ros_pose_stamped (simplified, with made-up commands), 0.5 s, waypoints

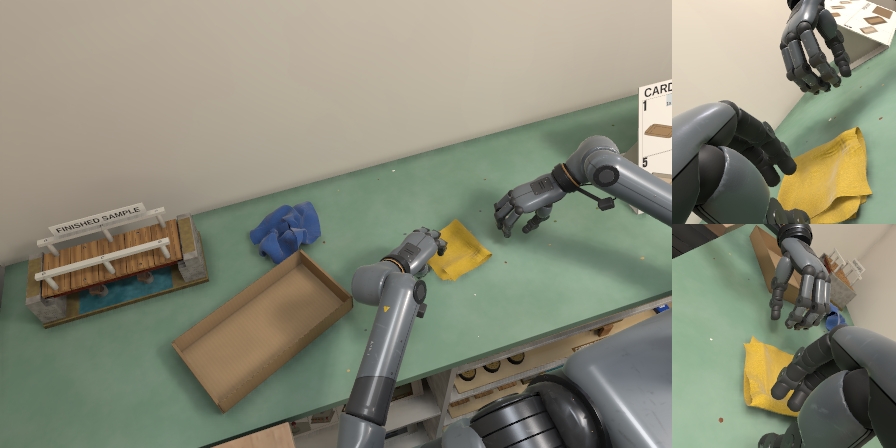R 503 -127 83, 5 16 -99, 24 96 17, 30, tips 17 24 123, 26 70 125, 6 70 125, -15 70 121. L 522 74 63, 25 -43 -87, -43 76 -49, 31, tips 17 -23 124, 26 -70 124, 6 -71 124, -15 -71 121. Camera -50 464 1027, 60 -19 -77, -38 -92 -7
right_pose: {position: {x: 0.5026, y: -0.1266, z: 0.0834}, orientation: {x: 0.124, y: 0.989, z: 0.084, w: 0.013}}
right_gripper: {position: 0.0300}
right_thumb: {thumb_x: 0.0168, thumb_y: 0.0236, thumb_z: 0.1232}
right_index: {index_x: 0.0256, index_y: 0.0700, index_z: 0.1248}
right_middle: {middle_x: 0.0056, middle_y: 0.0702, middle_z: 0.1245}
right_ring: {ring_x: -0.0147, ring_y: 0.0703, ring_z: 0.1210}
left_pose: {position: {x: 0.5217, y: 0.0737, z: 0.0626}, orientation: {x: -0.245, y: 0.935, z: -0.247, w: 0.067}}
left_gripper: {position: 0.0308}
left_thumb: {thumb_x: 0.0168, thumb_y: -0.0234, thumb_z: 0.1235}
left_index: {index_x: 0.0257, index_y: -0.0705, index_z: 0.1241}
left_middle: {middle_x: 0.0056, middle_y: -0.0709, middle_z: 0.1242}
left_ring: {ring_x: -0.0147, ring_y: -0.0710, ring_z: 0.1209}

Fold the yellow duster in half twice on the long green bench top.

right_pose: {position: {x: 0.5529, y: -0.0829, z: 0.0764}, orientation: {x: 0.032, y: 0.998, z: 0.048, w: 0.005}}
right_gripper: {position: 0.0660}
right_thumb: {thumb_x: 0.0168, thumb_y: 0.0054, thumb_z: 0.1233}
right_index: {index_x: 0.0271, index_y: 0.0879, index_z: 0.1249}
right_middle: {middle_x: 0.0056, middle_y: 0.0872, middle_z: 0.1245}
right_ring: {ring_x: -0.0161, ring_y: 0.0878, ring_z: 0.1211}
left_pose: {position: {x: 0.5053, y: 0.0427, z: 0.0617}, orientation: {x: -0.164, y: 0.956, z: -0.241, w: 0.040}}
left_gripper: {position: 0.0496}
left_thumb: {thumb_x: 0.0168, thumb_y: -0.0138, thumb_z: 0.1235}
left_index: {index_x: 0.0264, index_y: -0.0799, index_z: 0.1240}
left_middle: {middle_x: 0.0056, middle_y: -0.0799, middle_z: 0.1242}
left_ring: {ring_x: -0.0155, ring_y: -0.0800, ring_z: 0.1209}
